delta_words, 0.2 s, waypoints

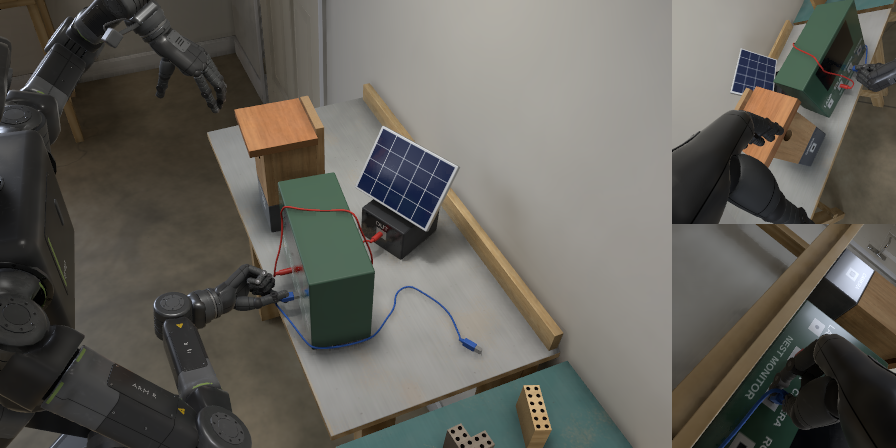R -105 1005 798, 99 14 -4, 2 15 99, 0, tips 5 45 120, 23 48 124, 7 46 63, -10 43 56, -22 42 51. L -292 720 1067, -8 99 6, -96 -9 25, 96, tips 15 12 123, 21 -106 124, 4 -106 125, -13 -107 122, -28 -104 102. Base. Camera 1049, 0 71 71, 100 0 0

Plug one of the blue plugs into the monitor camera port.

R right 1 away 1 tipaway 1 tipright 2 open 1t512510496i496487494m500499500r499500501l500500500 L right 0 B500500500
